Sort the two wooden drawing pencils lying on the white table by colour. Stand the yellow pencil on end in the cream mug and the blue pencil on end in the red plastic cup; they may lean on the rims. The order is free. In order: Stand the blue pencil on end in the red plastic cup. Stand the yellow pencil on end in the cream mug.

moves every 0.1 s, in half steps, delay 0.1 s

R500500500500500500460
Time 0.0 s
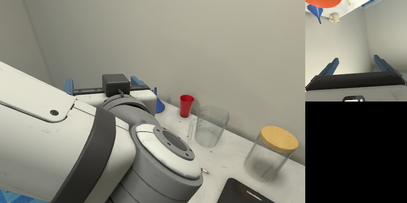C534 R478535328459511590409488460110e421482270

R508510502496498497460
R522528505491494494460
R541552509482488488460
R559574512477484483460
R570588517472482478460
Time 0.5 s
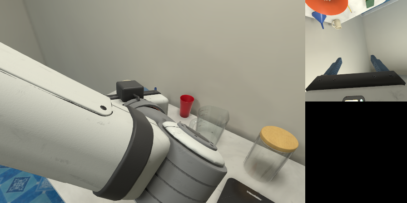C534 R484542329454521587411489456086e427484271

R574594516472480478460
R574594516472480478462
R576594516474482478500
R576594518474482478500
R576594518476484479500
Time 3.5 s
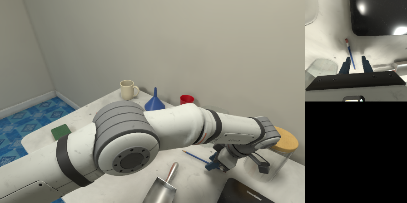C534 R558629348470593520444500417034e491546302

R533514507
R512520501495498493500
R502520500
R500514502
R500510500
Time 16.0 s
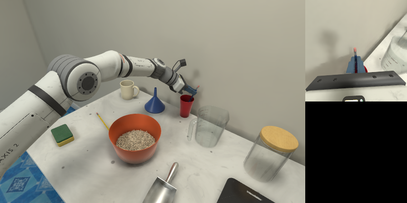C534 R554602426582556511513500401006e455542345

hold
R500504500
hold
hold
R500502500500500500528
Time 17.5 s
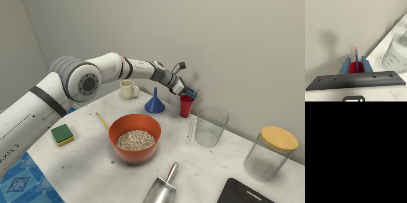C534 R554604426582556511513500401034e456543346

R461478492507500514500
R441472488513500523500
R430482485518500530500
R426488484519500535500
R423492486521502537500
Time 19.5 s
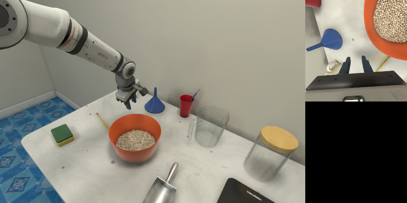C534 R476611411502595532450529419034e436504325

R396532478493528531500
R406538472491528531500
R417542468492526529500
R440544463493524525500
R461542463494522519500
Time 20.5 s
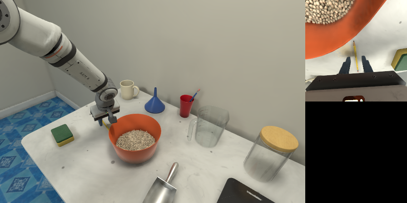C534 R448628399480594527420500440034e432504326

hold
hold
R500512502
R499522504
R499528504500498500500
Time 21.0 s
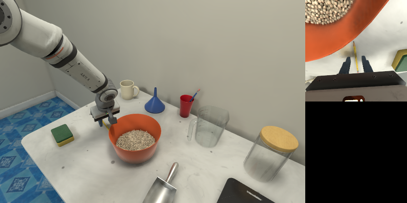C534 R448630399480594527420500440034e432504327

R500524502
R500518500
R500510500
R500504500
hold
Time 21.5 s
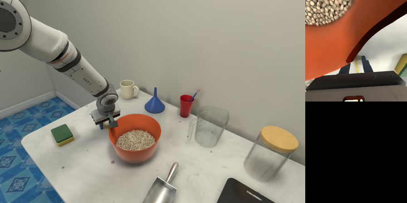C534 R448634400479594527420500440034e434507330

hold
R500506500500500500466
hold
hold
hold
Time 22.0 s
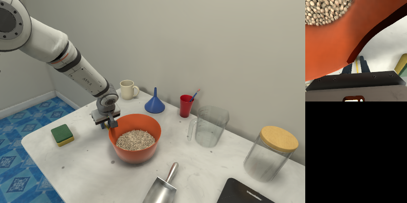C534 R448634400479594527420500440019e434507330

hold
hold
hold
hold
R500498502
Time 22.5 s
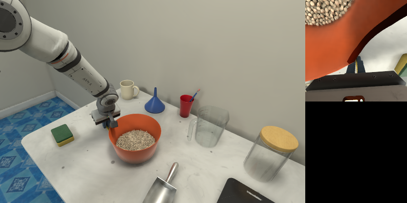C534 R448634400479594527420500440006e434507330

R498484508500496498500
R495466523503490495500
R493450542507482487500
R494448556508476483500
R498450559508474481500
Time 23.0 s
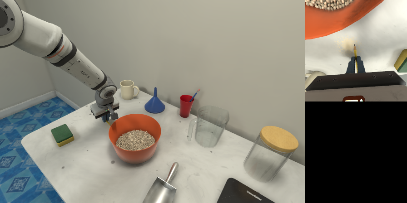C534 R447627406482594528426506433006e431505329

R501460551510478484500
R504468538509484488500
R503480523506490491500
R502490511503494496500
hold
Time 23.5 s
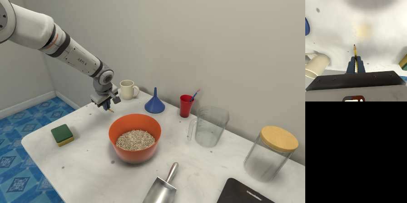C534 R448619416489594532439518423006e428505329

hold
hold
R503488515503494495500
R510474531507486487500
R517460545508476479500
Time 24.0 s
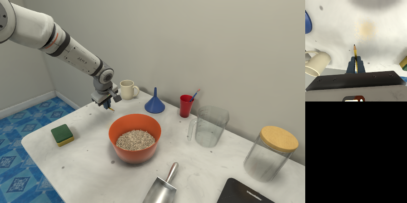C534 R448617418489594533442521422006e428505329

R524452550509472477500
R529448555509470475500
R529448555510470473500
R529452555508468473500
R527452555506468473500
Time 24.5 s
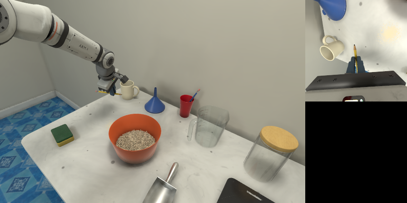C534 R455605431500592539469537412006e426505331

R527454555504470472500
R525454554502470472500
R523454554500470471500
R523454556500472471500
R519456555498472469500
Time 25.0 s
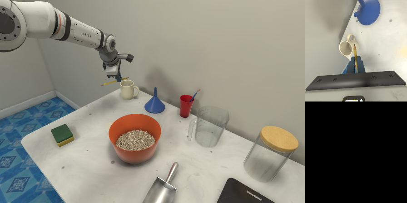C534 R461594445511590541503541409006e426510336

R519456553498472469500
R520458551496474469500
R522460550496476469500
R523464548497476467500
R525468546495476466500
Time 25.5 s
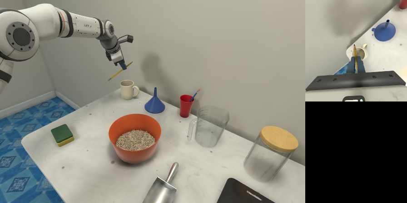C534 R466583458525587543535534412006e426517343

R528472543495476466500
R530480543493478466500
R528486541493478466500
R524490540491480465500
R519496535492484470500
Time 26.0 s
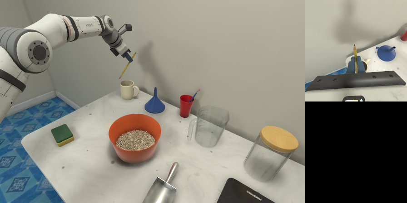C534 R473578469541580545559514421006e426528351

R515502528495488474500
R510506519497492483500
R506506511498494489500
hold
hold
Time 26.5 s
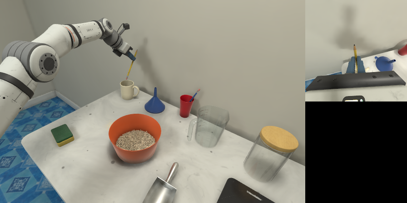C534 R476579474550574546567500426006e425537357

R500500500
hold
hold
R497518495
R493540492498500502500
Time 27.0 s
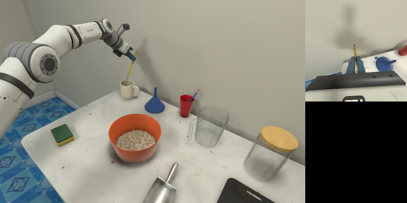C534 R476579475550574546567501426006e425537357

R491564492
R489576492497500504500
R490582490497500504500
R490578490497500504500
R491566492
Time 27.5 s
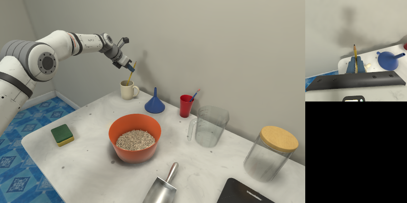C534 R474596472548576544567500426006e424536356

R493550494498500502500
R495532497498500502500
R498520498
R498508498
hold
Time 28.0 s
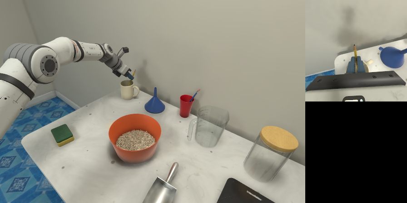C534 R472607471547577543567500426006e424539358

R500498500
hold
hold
R500500500500500500528
hold
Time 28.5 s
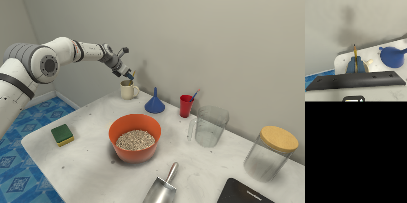C534 R472607471547577543567500426006e424539358

hold
hold
hold
hold
hold
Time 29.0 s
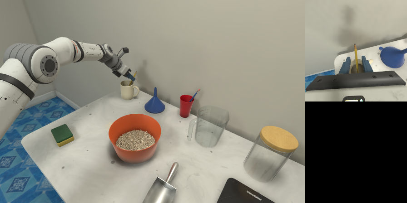C534 R472607471547577543567500426034e424539358

hold
R497490495
R490474490
R478452479
R467434471
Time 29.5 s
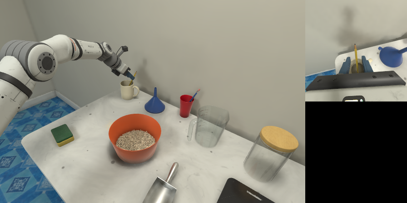C534 R471603470547577543567500426034e424536357

R464420466
R463416464
R468428469
R474446476
R486468487
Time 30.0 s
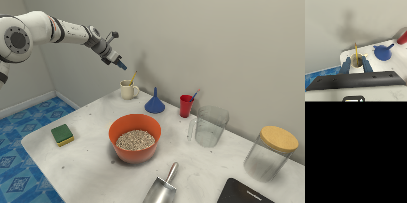C534 R462584462547577543567500426034e418519346

R493486494
hold
hold
hold
hold
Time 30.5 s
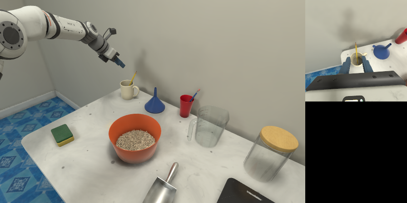C534 R461582461547577543567500426034e417518345

hold
hold
hold
hold
hold
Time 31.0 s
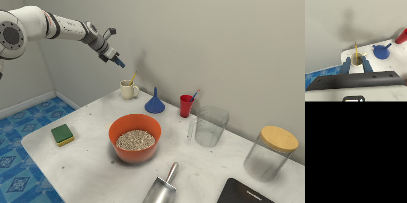C534 R461582461547577543567500426034e417518345

hold
hold
hold
hold
hold
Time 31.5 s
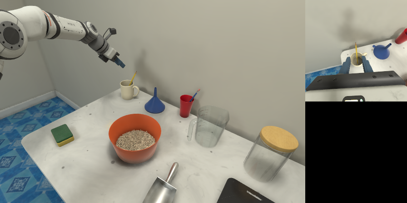C534 R461582461547577543567500426034e417518345

hold
hold
hold
hold
hold
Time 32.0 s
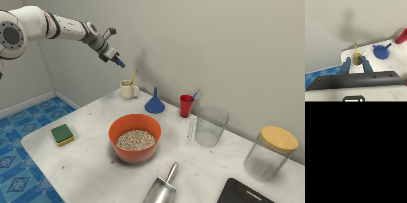C534 R461582461547577543567500426034e417518345

done
